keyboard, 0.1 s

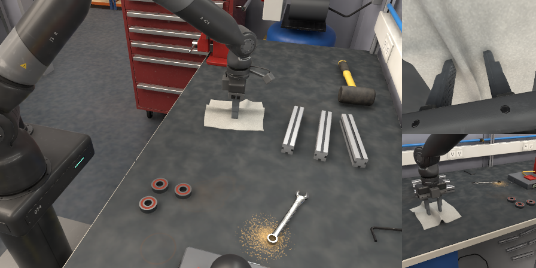R 106 552 843, 0 100 0, -15 0 -99, 39. Camera 1416, 0 61 79, 100 0 0

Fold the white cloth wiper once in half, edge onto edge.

> w3 x6
